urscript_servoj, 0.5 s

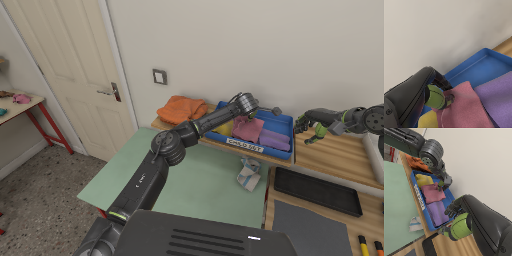R joints 100 40 -61 80 90 -79 2, 575 -168 498, 13 11 -99, 75 64 17, 27, tips 15 26 124, 21 68 125, 4 68 125, -13 69 122, -28 71 109. L joints 99 3 -80 46 54 -64 48, 730 9 404, 26 -5 -96, -97 0 -26, 6, tips 15 -34 124, 20 -55 126, 5 -55 125, -12 -83 122, -28 -90 109. Torso joints 449. Base. Camera 29 4 923, 69 28 -67, 38 -93 0
servoj([1.7476, 0.7041, -1.0700, 1.3989, 1.5786, -1.3794, 0.0302]) # right
rq_move(182) # right
set_thumb([0.015, 0.026, 0.124]) # right
set_index([0.021, 0.068, 0.125]) # right
set_middle([0.004, 0.068, 0.125]) # right
set_ring([-0.013, 0.069, 0.122]) # right
set_little([-0.028, 0.071, 0.109]) # right
servoj([1.7215, 0.0535, -1.3975, 0.8019, 0.9395, -1.1129, 0.8438]) # left
rq_move(238) # left
set_thumb([0.015, -0.034, 0.124]) # left
set_index([0.020, -0.055, 0.126]) # left
set_middle([0.005, -0.055, 0.125]) # left
set_ring([-0.012, -0.083, 0.122]) # left
set_little([-0.028, -0.090, 0.109]) # left
set_torso([0.449])
set_base([0.000, 0.000, 0.0000])

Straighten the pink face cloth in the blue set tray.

servoj([1.7486, 0.7036, -1.0698, 1.3980, 1.5790, -1.3802, 0.0299]) # right
set_thumb([0.015, 0.025, 0.125]) # right
set_ring([-0.013, 0.070, 0.122]) # right
set_little([-0.027, 0.071, 0.109]) # right
servoj([1.6949, 0.0362, -1.4285, 0.7540, 0.8909, -1.0160, 0.8642]) # left
rq_move(254) # left
set_thumb([0.018, -0.056, 0.116]) # left
set_index([0.020, -0.042, 0.120]) # left
set_middle([0.005, -0.048, 0.122]) # left
set_little([-0.028, -0.091, 0.108]) # left
set_base([0.000, 0.000, -0.0002])
